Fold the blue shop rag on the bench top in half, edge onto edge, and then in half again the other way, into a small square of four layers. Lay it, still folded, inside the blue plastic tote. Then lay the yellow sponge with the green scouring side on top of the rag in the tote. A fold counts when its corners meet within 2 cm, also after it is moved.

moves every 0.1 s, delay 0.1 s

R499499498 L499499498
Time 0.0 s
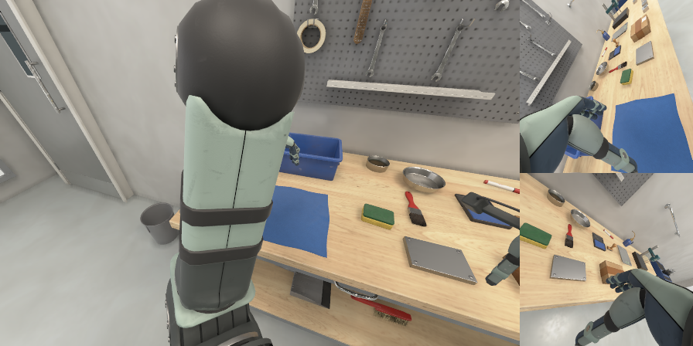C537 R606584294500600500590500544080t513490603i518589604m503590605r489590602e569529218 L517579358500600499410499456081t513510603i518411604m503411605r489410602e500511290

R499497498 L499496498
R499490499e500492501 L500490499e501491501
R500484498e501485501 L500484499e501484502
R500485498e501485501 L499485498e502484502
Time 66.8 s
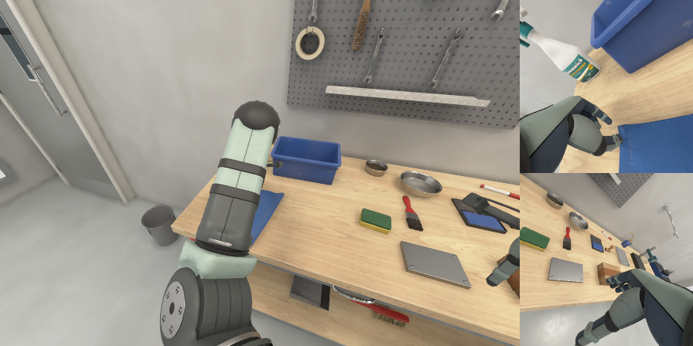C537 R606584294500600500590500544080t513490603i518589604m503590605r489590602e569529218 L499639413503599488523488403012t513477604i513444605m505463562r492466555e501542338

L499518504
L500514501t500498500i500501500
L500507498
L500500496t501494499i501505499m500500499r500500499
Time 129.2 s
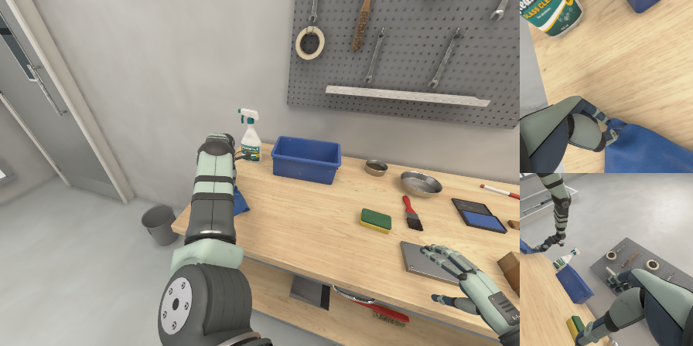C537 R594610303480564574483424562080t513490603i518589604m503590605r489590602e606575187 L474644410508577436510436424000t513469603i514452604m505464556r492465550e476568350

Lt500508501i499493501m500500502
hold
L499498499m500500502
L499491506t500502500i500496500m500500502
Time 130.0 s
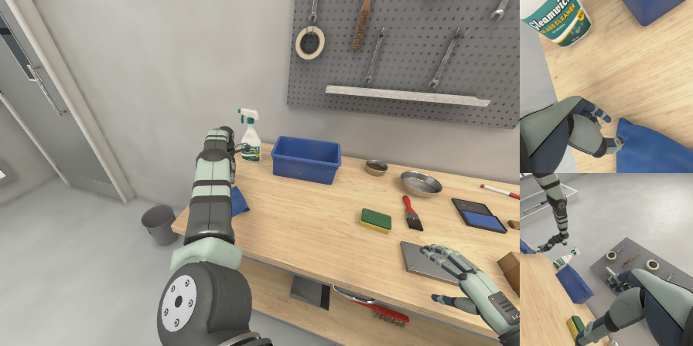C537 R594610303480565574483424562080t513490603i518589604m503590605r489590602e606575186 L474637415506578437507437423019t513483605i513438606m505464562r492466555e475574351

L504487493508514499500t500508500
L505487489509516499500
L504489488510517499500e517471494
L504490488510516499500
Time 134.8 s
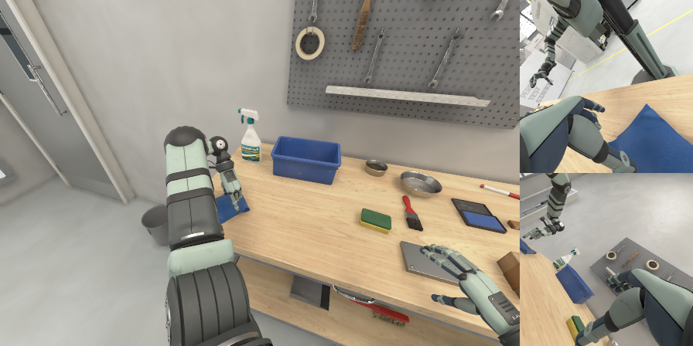C537 R594610303480564574483424562080t513490603i518589604m503590605r489590602e606575187 L477632379500600500447500585061t512511603i512411604m505464562r492466555e463557344

hold
hold
hold
hold
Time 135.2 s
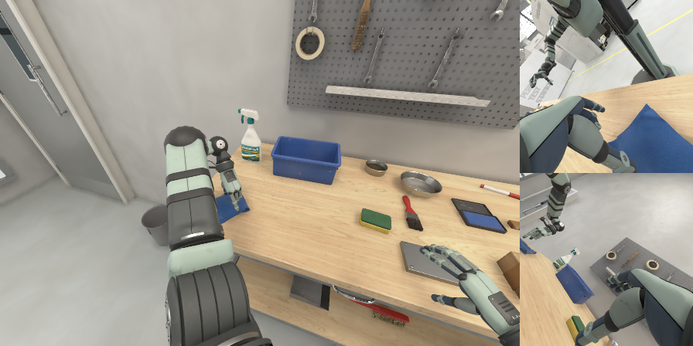C537 R594610303480564574483424562080t513490603i518589604m503590605r489590602e606575187 L477632379500600500447500585061t512511603i512411604m505464562r492466555e463557344

hold
hold
hold
hold
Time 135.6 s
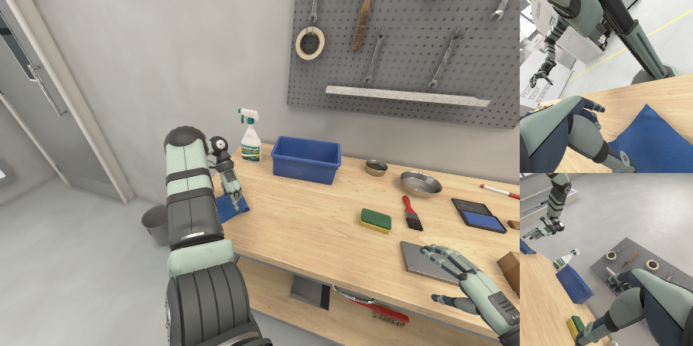C537 R594610303480564574483424562080t513490603i518589604m503590605r489590602e606575187 L477632379500600500447500585061t512511603i512411604m505464562r492466555e463557344

hold
hold
hold
hold
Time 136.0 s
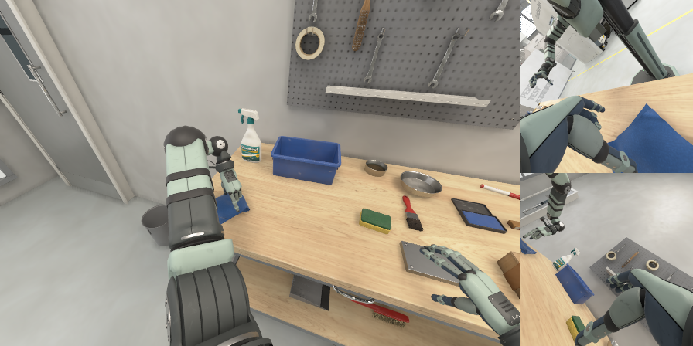C537 R594610303480564574483424562080t513490603i518589604m503590605r489590602e606575187 L477632379500600500447500585061t512511603i512411604m505464562r492466555e463557344

hold
hold
hold
hold
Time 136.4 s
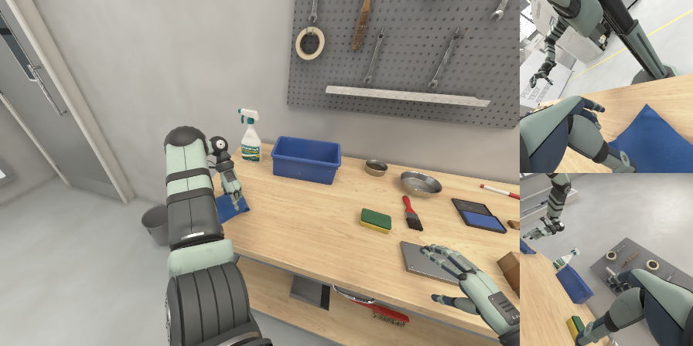C537 R594610303480564574483424562080t513490603i518589604m503590605r489590602e606575187 L477632379500600500447500585061t512511603i512411604m505464562r492466555e463557344

hold
hold
hold
hold
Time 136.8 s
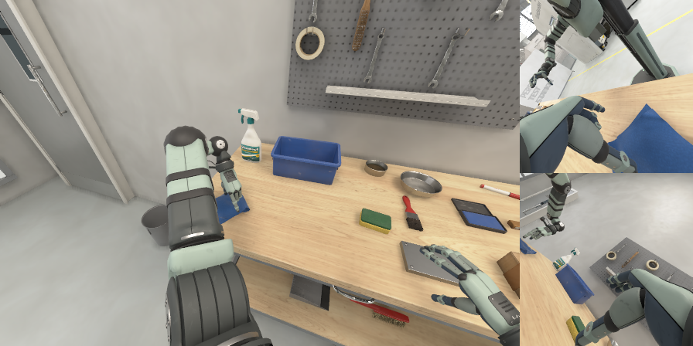C537 R594610303480564574483424562080t513490603i518589604m503590605r489590602e606575187 L477632379500600500447500585061t512511603i512411604m505464562r492466555e463557344

hold
hold
hold
hold
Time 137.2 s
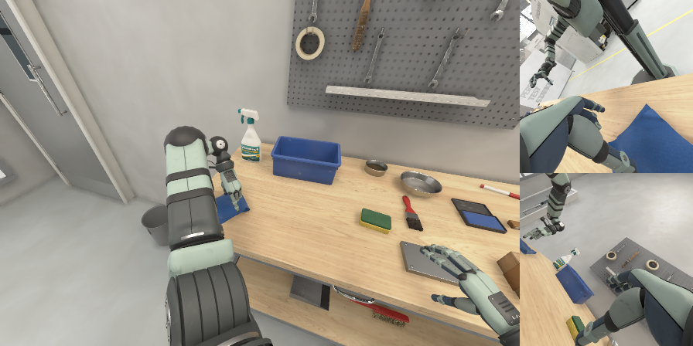C537 R594610303480564574483424562080t513490603i518589604m503590605r489590602e606575187 L477632379500600500447500585061t512511603i512411604m505464562r492466555e463557344

hold
hold
hold
hold
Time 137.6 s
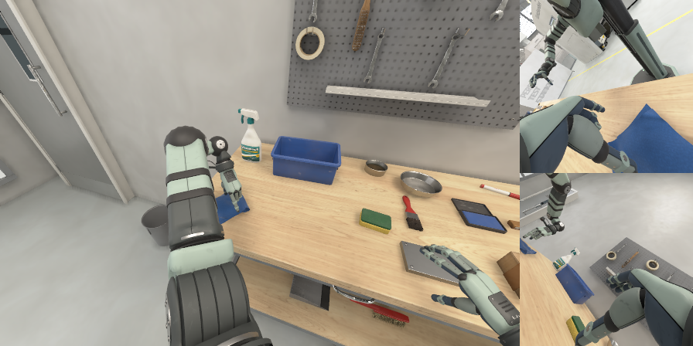C537 R594610303480564574483424562080t513490603i518589604m503590605r489590602e606575187 L477632379500600500447500585061t512511603i512411604m505464562r492466555e463557344

hold
hold
hold
hold
